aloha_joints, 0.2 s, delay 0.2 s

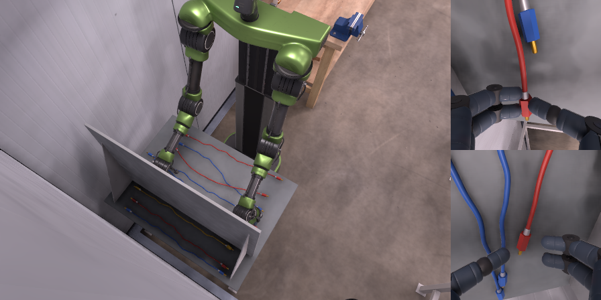R joints -4 16 60 -12 -106 5, 520 -245 876, 19 -24 -95, 98 9 17, 36, tips 0 -27 129, 12 26 130, -12 26 130. L joints 8 16 61 -21 -102 -13, 518 350 877, 21 21 -95, -97 19 -17, 6, tips 0 11 127, 12 -12 130, -12 -12 131. Torso joints 828. Base. Camera 900 476 2692, -34 -25 -91, -54 84 -3
[0.148, 0.274, 1.063, -0.366, -1.778, -0.225, 0.05, 0.000, 0.011, 0.127, 0.012, -0.012, 0.130, -0.012, -0.012, 0.131, -0.075, 0.287, 1.040, -0.215, -1.858, 0.090, 0.28, 0.000, -0.027, 0.129, 0.012, 0.026, 0.130, -0.012, 0.026, 0.130, 0.828, 0.000, 0.000, 0.000]

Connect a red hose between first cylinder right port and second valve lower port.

[0.148, 0.275, 1.062, -0.366, -1.777, -0.225, 0.00, 0.000, 0.003, 0.122, 0.012, -0.004, 0.126, -0.012, -0.003, 0.126, -0.069, 0.294, 1.010, -0.168, -1.806, 0.186, 0.20, 0.000, -0.022, 0.129, 0.012, 0.021, 0.130, -0.012, 0.021, 0.130, 0.828, 0.000, 0.000, 0.000]
